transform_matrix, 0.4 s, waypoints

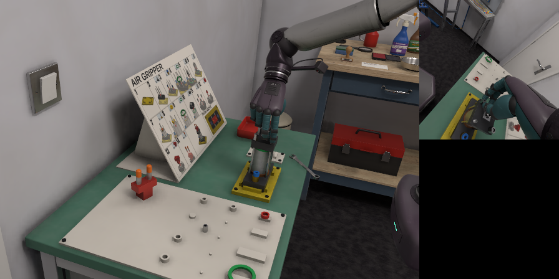R 472 -19 150, 1 -2 -100, 0 100 -2, 0, tips 17 40 124, 25 58 126, 6 50 123, -10 43 56, -22 42 50. Base. Camera 345 881 588, 27 -85 -46, -94 -33 6
matrix: -1.000 -0.001 0.009 0.472 -0.002 1.000 -0.015 -0.019 -0.009 -0.015 -1.000 0.150; gripper: 0.000; thumb: 0.017 0.040 0.124; index: 0.025 0.058 0.126; middle: 0.006 0.050 0.123; ring: -0.010 0.043 0.056; little: -0.022 0.042 0.050
base: 0.000 0.000 0.000

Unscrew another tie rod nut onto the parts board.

matrix: -0.966 -0.260 0.003 0.472 -0.260 0.966 0.001 -0.020 -0.003 0.000 -1.000 0.150; gripper: 0.013; thumb: 0.015 0.032 0.124; index: 0.024 0.062 0.125; middle: 0.007 0.061 0.125; ring: -0.010 0.040 0.066; little: -0.021 0.040 0.059
base: 0.000 0.000 -0.001
